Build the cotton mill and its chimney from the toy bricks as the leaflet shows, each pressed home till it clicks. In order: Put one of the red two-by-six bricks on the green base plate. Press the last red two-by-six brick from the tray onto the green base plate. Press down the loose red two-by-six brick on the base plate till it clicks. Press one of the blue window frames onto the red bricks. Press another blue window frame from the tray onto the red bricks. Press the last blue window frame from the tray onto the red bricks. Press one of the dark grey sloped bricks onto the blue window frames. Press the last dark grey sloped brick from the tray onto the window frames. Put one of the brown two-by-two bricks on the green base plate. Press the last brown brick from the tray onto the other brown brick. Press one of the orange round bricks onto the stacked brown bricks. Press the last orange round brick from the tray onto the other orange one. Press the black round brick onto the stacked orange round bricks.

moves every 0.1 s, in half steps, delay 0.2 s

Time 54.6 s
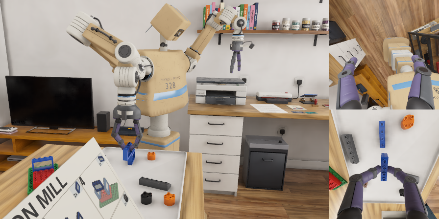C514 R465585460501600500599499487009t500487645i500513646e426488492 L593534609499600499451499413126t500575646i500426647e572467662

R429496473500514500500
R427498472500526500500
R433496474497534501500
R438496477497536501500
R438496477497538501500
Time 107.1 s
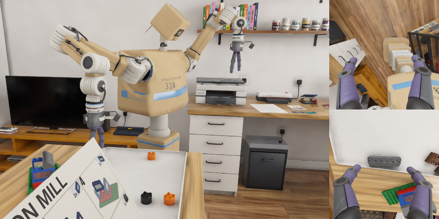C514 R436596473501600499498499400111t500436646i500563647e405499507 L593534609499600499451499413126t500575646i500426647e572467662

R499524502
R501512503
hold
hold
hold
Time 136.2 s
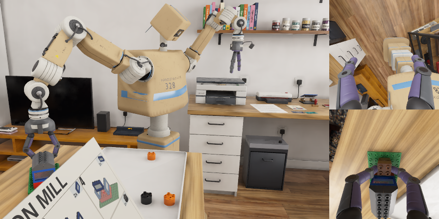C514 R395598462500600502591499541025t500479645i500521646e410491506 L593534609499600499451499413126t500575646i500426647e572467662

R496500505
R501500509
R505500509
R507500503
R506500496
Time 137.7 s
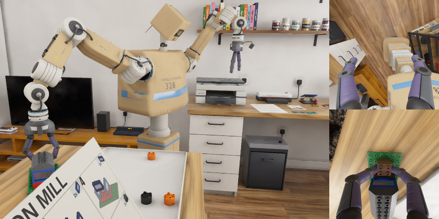C514 R395599462500600501591500541025t500479645i500520645e410492505 L593534610499600499451499413126t500575646i500426647e572467661

R500500504
R500500504
hold
hold
R500498504t500512496i500482494
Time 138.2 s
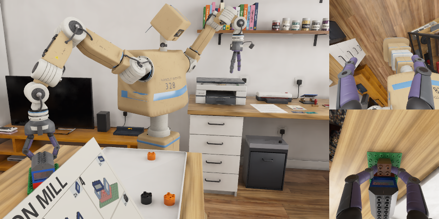C514 R395599462500600501591499541025t500478645i500521646e410491506 L593534609499600499451499413126t500575646i500426647e572467661

Rt500501500i500499500
R500496504t500498500i500502500
R500494504t500496500i500504500
R498480504t500492500i500509500
R501462503t500490500i500509500
R518446508t500494500
R540440512500502500500i500503500
R568450519504506500500
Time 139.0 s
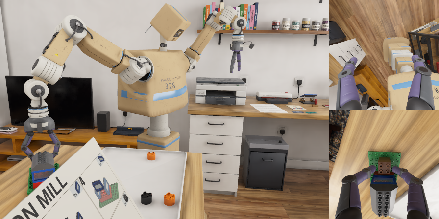C514 R395594462500600501591499541044t500469646i500530646e412487508 L593534609499600499451499413126t500575646i500426647e572467662

R590468524507510499500
R601484529509514499500
R603490529509514499500
R603496529509514499500
R603498529511514500500
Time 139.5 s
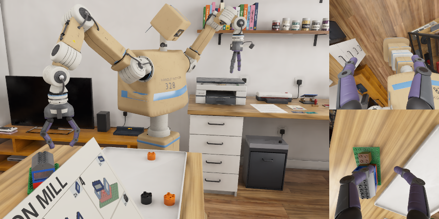C514 R416585467499600505594499534047t500468645i500531646e417479511 L593534609499600499451499413126t500575646i500426647e572467661

R608500532511514500500e503514473
R604500530509512499500e488532467
R605500528509512499500e495534459
R603500528509514499500e518524451
R604500530510514502500
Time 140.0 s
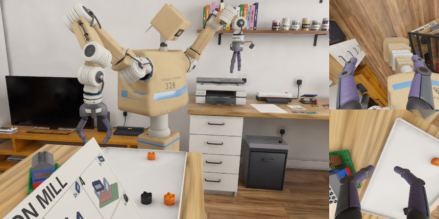C514 R442585475499599513597498522047t500468645i500531646e418482505 L593534609499600499451499413126t500575646i500426647e572467662

R606500531510514502500
R604502532508514501500
R603504529509514499500
R599506528507512499500
R589512526506508500500
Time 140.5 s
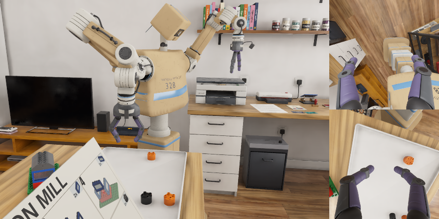C514 R469586482499598521599499510047t500468645i500531646e429488490 L593534609499600499451499413126t500575646i500426647e572467662

R563518520
R538524512
R517520505
R505514504
R499506502
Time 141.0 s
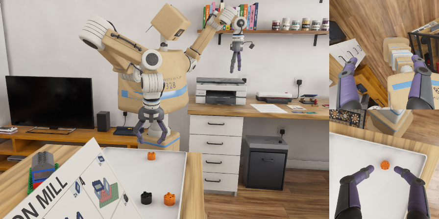C514 R486591486498597525600500505047t500468645i500531646e441493481 L593534609499600499451499413126t500575646i500426647e572467662

hold
hold
hold
R497510501
R496524500
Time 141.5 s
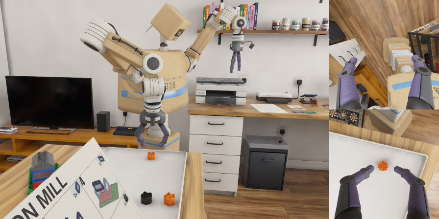C514 R487593486499597525600499505047t500468645i500531646e441494481 L593534609499600499451499413126t500575646i500426647e572467662

R494534500500502500500
R496538500
R497532503
R498524504
hold
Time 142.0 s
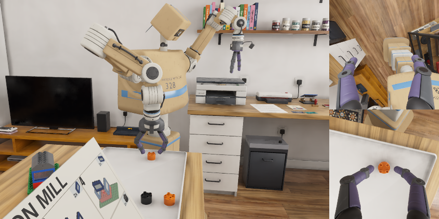C514 R486602486499597525600500504047t500468645i500531646e442499477 L593534609499600499451499413126t500575646i500426647e572467662

hold
hold
hold
Rt500504501i500496501
R499498502
Rt500504500i500496500
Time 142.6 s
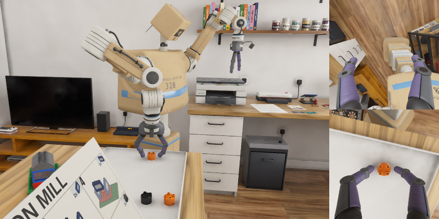C514 R486603486499597525600499504046t500469646i500531646e442500477 L593534609499600499451499413126t500575646i500426647e572467662

Rt500505500i500495500
Rt500506500i500494500
hold
Rt500505500i500495500
Rt500506500i500494500
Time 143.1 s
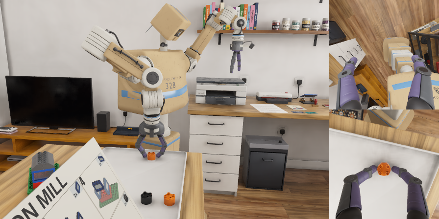C514 R486603486499597525600499504031t500477646i500524647e443500477 L593534609499600499451499413126t500575646i500426647e572467662

R498490504t500505498i500492497
R499478502t500514494i500478491
R499464502t500522489i500466483e495474513
R499450502t500525488i500465482e492466518
R498446504t500524489e492466520
R498452504
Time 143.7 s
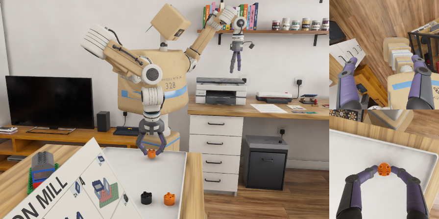C514 R486599486500597525600499504025t500479645i500521646e441496479 L593534609499600499451499413126t500575646i500426647e572467662

R499466502t500523490
hold
R499494502
hold
hold
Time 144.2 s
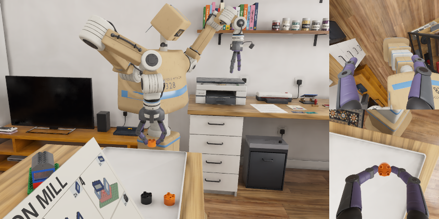C514 R486590486500597525600499504025t500480645i500521646e440492482 L593534609499600499451499413126t500575646i500426647e572467662

R479496498
R457496493
R436494487500498500500
R419494482500496500500
R405492478498492499500
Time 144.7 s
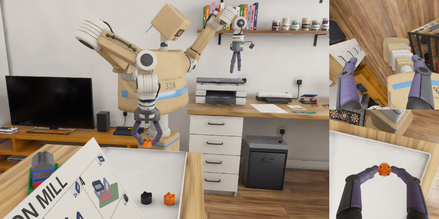C514 R478590484500597525600499505025t500480645i500521646e433492485 L593534609499600499451499413126t500575646i500426647e572467662

R399490478498488499500
R393490475499486502500
R395492476499486502500
R394492474499484502500
R395490476499484502500
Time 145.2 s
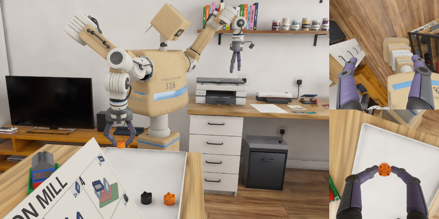C514 R453589477499597525599498515025t500480645i500521646e422487496 L593534609499600499451499413126t500575646i500426647e572467662

R393490475499484502500
R393490475499484502500
R395490476499484502500
R395492476499484502500
R396494474499484502500
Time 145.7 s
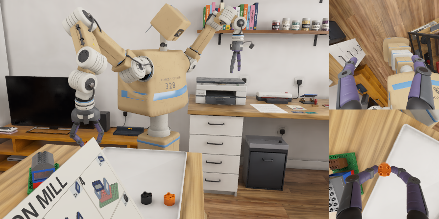C514 R425587470496597525596497528025t500480645i500521646e421484501 L593534609499600499451499413126t500575646i500426647e572467662

R395496476499486502500
R401500477499488502500
R411506480499490502500
R434514486499492502500
R462520493
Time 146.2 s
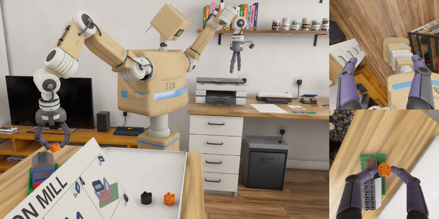C514 R399587464493597524592497539025t500480645i500521646e421488496 L593534609499600499451499413126t500575646i500426647e572467662

R484520498
R494514500
R499506502
R501500503
hold
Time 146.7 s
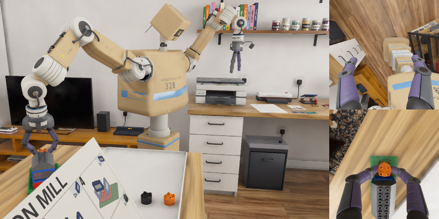C514 R394592463492597524591498540025t500480645i500521646e420492494 L593534609499600499451499413126t500575646i500426647e572467662

hold
hold
R499504502497500501500
R500508500
hold
R501500503
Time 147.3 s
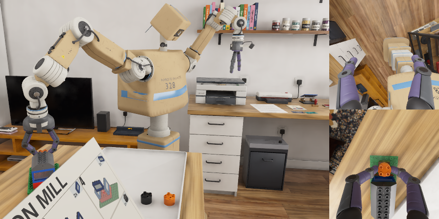C514 R394593462491597523591499541025t500480645i500521646e419492494 L593534609499600499451499413126t500575646i500426647e572467662

R502500501
R501500498
R496500498
R493500501500500500500
R494500508
R499500513
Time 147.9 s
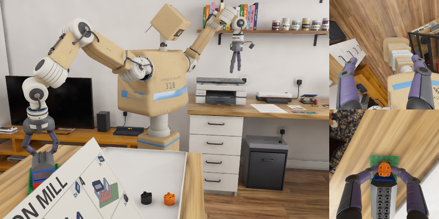C514 R394593462491597523591499540025t500480645i500521646e419493494 L593534609499600499451499413126t500575646i500426647e572467662

R507500509
R510500502
R506500496
R500502494
R496506498
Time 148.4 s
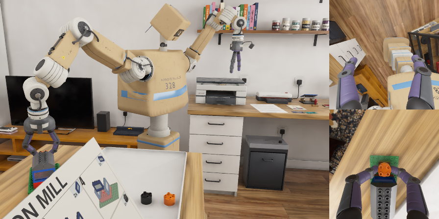C514 R395593463491597523592499540025t500480645i500521646e419492494 L593534609499600499451499413126t500575646i500426647e572467662

R496510505
R496512505
R496512505
R498510506
hold
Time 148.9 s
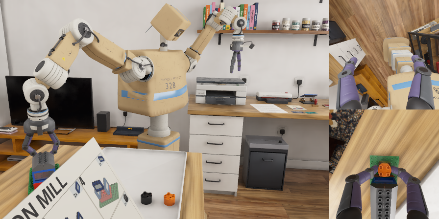C514 R395594462491597523592499540024t500480645i500521646e419494493 L593534609499600499451499413126t500575646i500426647e572467662

R498504506
R498498504
R498498504
hold
hold
R498498504t500517494i500473489
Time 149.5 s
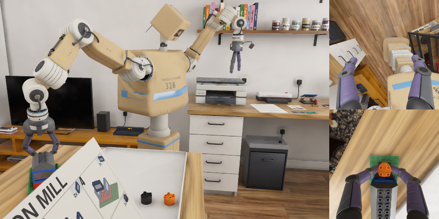C514 R395594462491597523592499540025t500480645i500521646e419493494 L593534609499600499451499413126t500575646i500426647e572467662

Rt500506498i500490497
R498496504t500499500i500501500
R498492504t500497500i500503500
R498478504t500495500i500504500
R503462503t500490500i500509500
R522446500
R544442494499498497500i500505500
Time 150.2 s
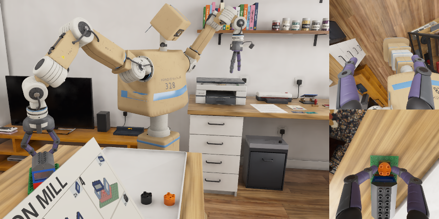C514 R395590462491597523592499540036t500474645i500526646e420491495 L593533609499600499451499413126t500575646i500426647e572467662

R572454489498494495500
R595472485496488494500t500500501
R606486485495486491500
R607494486493484491500e516484504
R604498484491484490500
